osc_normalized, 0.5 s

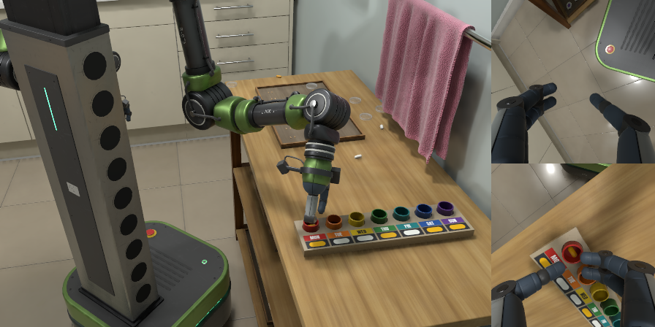R -12 -629 810, 0 0 -100, 95 30 0, 20, tips 0 -19 129, 12 18 131, -12 18 131. L 188 236 688, 34 5 -94, -93 -14 -34, 49, tips 0 34 146, 12 -33 147, -12 -33 147. Base. Camera -733 -982 1482, 67 49 -55, 58 -81 -3

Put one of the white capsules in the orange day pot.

[0.162, 0.294, -0.012, 0.002, 0.001, 0.372, 0.68, 0.000, 0.000, 0.000, 0.000, 0.000, 0.000, 0.000, 0.000, 0.000, 0.000, 0.000, 0.000, 0.000, 0.000, 0.000, 0.22, 0.000, 0.000, 0.000, 0.000, 0.000, 0.000, 0.000, 0.000, 0.000, 0.000, 0.000, 0.000]
